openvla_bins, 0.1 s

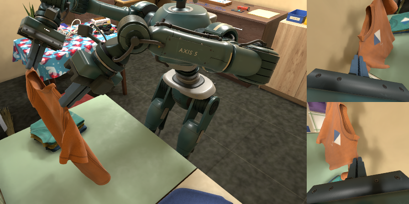R -339 -101 624, -23 96 -16, -66 -28 -70, 3. L -190 -2 492, -73 62 30, 47 13 87, 3. Base. Camera 738, -1 -79 -61

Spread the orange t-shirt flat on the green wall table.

118 135 124 124 127 132 13 118 135 123 125 124 131 12 128 128 128
